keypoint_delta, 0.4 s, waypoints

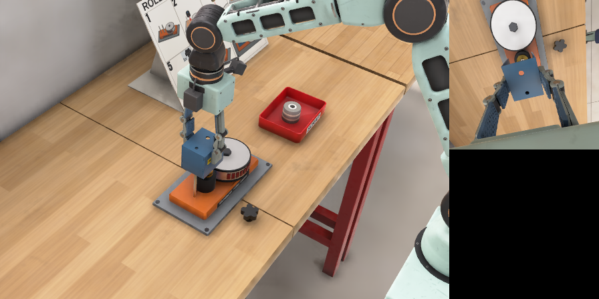R 11 868 955, 0 100 0, 83 0 -56, 57. Base. Camera 1890, 4 67 74, 100 -7 0

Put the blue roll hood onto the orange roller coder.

R500529499508501494492501505
